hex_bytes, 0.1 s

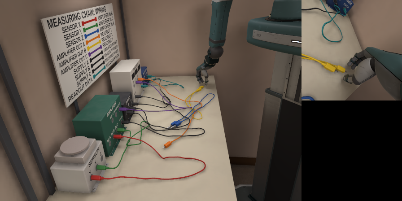R 269 527 1271, 13 99 6, -44 0 90, 29, tips 15 25 125, 24 69 125, 6 68 125. Base. Camera 567, -4 44 90, 100 9 0

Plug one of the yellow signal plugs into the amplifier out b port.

81280785E800800800AF3800800800800800800800800800800800800
